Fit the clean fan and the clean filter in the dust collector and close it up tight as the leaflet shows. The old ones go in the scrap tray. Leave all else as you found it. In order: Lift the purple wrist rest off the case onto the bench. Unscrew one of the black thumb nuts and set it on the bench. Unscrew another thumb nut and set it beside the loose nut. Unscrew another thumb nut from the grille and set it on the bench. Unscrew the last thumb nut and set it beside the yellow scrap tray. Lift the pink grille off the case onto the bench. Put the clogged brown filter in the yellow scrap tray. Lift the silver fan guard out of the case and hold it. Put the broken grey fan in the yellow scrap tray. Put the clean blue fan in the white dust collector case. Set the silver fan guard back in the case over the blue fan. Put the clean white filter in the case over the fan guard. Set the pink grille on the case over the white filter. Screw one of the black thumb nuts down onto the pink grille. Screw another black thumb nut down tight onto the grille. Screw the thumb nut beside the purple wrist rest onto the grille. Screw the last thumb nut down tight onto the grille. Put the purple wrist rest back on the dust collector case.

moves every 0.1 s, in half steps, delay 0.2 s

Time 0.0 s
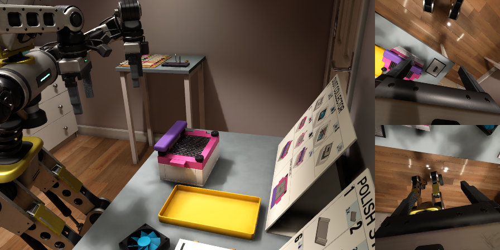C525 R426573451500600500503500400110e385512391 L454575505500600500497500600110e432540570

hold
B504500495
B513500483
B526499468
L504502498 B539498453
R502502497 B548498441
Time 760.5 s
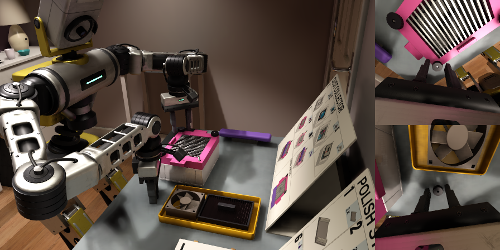C525 R468635429500600500499500400036e428582369 L488614488500600500404500471037e503576557

L500500500500500500496
hold
L500500500500500500496
hold
L500500500500500500496
hold
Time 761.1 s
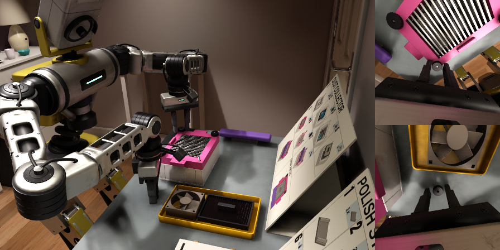C525 R468635429500600500499500400036e428582369 L488614488500600500404500471029e503575557

L500500500500500500496
hold
L500500500500500500496
hold
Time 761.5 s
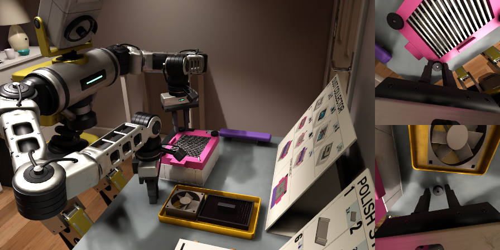C525 R468635429500600500499500400036e428582369 L488614488500600500404500471023e503575557

L500500500500500500496
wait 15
L500500500500510500500
L500500500500540500500
L500500500500566500500
L500500500500576500500
L500500500500580500500
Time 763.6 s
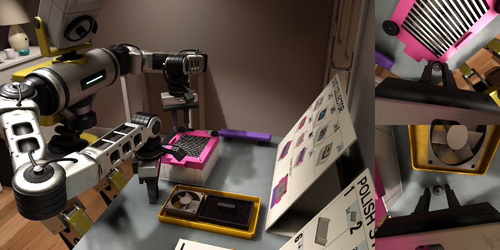C525 R468635429500600500499500400036e428582369 L488614488500600500400500491023e503575557

L500500500500580500500
L500500500500578500500
L500500500500578500500
L500500500500580500500
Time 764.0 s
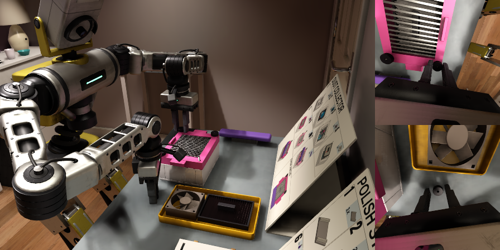C525 R468635429500600500499500400036e428582369 L488614488500600500412500548023e503575557

L500500500500580500500
L499500502500580500500
L499500502499580502500
L500500500499578502500
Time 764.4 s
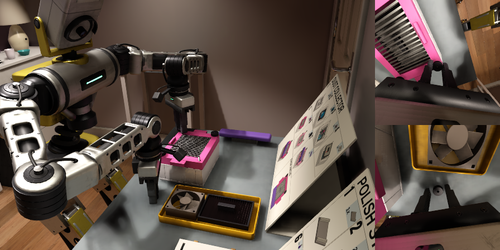C525 R468635429500600500499500400036e428582369 L488614488500600500455500589023e503575557

L500500500500578500500
L500500500500580500500
L500500500500580500500
L500500500500578500500
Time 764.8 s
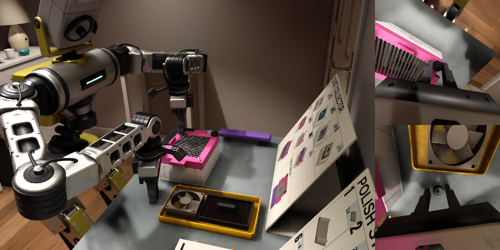C525 R468635429500600500499500400036e428582369 L488614488500600500513500599023e503575557

L500500500500578500500
L500500500500580500500
L500500500500580500500
L500500500500580500500
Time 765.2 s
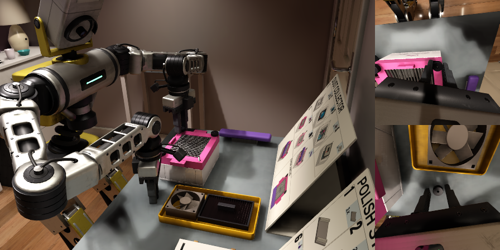C525 R468635429500600500499500400036e428582369 L488615488500600500566500575023e503575557

L500500500500570500500
L500500500500540500500
hold
hold
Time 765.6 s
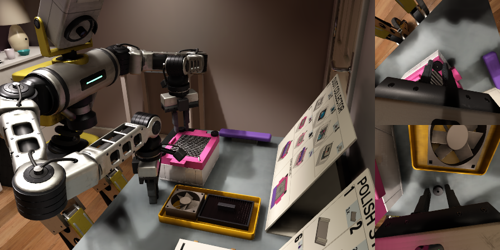C525 R468635429500600500499500400036e428582369 L488615488500600500595500530023e503575557

L500500500500500500514
hold
hold
hold
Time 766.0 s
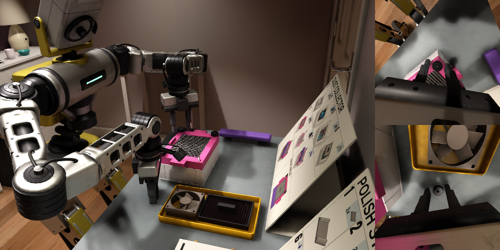C525 R468635429500600500499500400036e428582369 L488615488500600500596500528037e503575557

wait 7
L500500500500492500500
L500500500500470500500
L500500500500448500500
L500500500500440500500
L500500500500438500500
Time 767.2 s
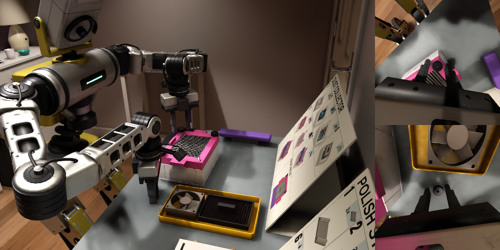C525 R468635429500600500499500400036e428582369 L488615488500600500593500538037e503575557

L500500500500438500500
L500500500500438500500
L501500498500440500500
L501500498500440500500
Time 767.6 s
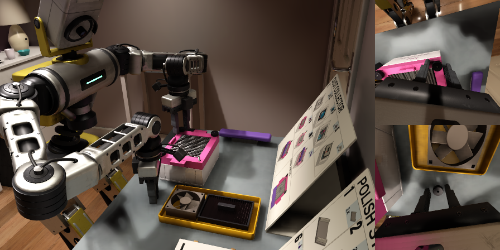C525 R468635429500600500499500400036e428582369 L488615488500600500566500575037e503576557

L500500500500438500500
L500500500500438500500
L500500500500440500500
L498500499500440500500
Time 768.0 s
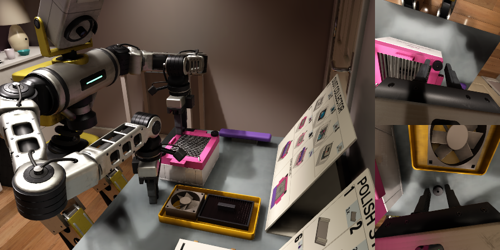C525 R468635429500600500499500400036e428582369 L488614488500600500525500597037e503576557

L498500499500438500500
L500500500500438500500
L500500500500438500500
L500500500501438498500
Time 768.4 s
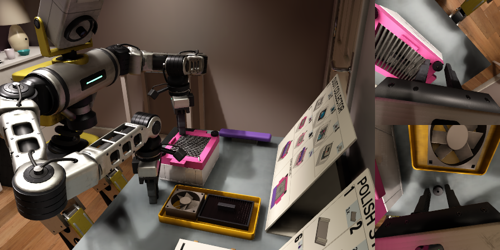C525 R468635429500600500499500400036e428582369 L487614488500600500479500598037e503577556

L499500502501440498500
L499500502500440500500
L502500501500438500500
L503500499500438500500
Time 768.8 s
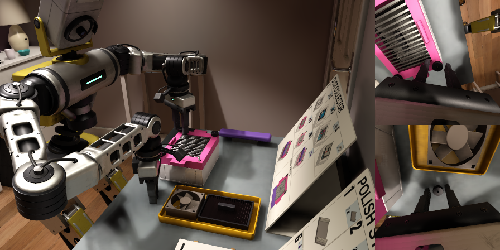C525 R468635429500600500499500400036e428582369 L487614488500600500442500581037e503577556

L500500500500438500500
L500500500500440500500
L500500500500440500500
L500500500500438500500
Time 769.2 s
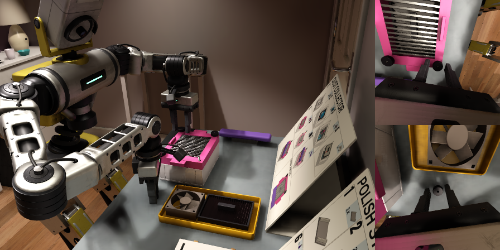C525 R468635429500600500499500400036e428582369 L488614488500600500409500541037e503578556

L498500499500438500500
L498500499500440500500
L500500500500446500500
L500500500500470500500
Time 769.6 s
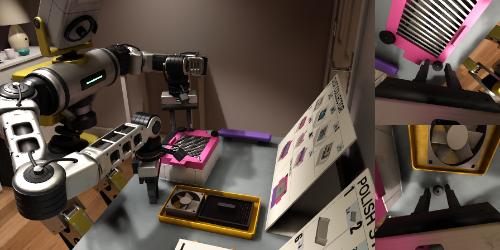C525 R468635429500600500499500400036e428582369 L488614488500600500400500496037e503578556

hold
L500500500500500500500
hold
hold
